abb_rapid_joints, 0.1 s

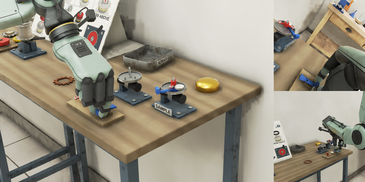R joints 33 5 93 -35 -85 68, 418 -354 34, 0 0 -100, -23 -97 0, 0, tips 19 43 149, 22 70 150, 8 52 78, -14 50 70. Torso joints 737. Camera -194 -957 484, 70 56 -43, 61 -79 -5
MoveAbsJ [33.4,5.1,93.5,-34.7,-85.0,68.5], vmax, fine, tool0;
g_MoveTo 0.0;
Set_thumb [19.3,42.6,148.7];
Set_index [21.8,70.5,150.5];
Set_middle [8.1,52.0,78.3];
Set_ring [-13.5,49.8,70.2];
Set_torso [736.6];

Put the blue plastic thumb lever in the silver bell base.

MoveAbsJ [33.4,5.2,94.6,-34.6,-85.9,67.8], vmax, fine, tool0;
Set_thumb [21.2,52.6,145.9];
Set_index [23.3,60.2,147.3];
Set_middle [8.1,53.1,76.7];
Set_ring [-13.5,50.6,68.2];
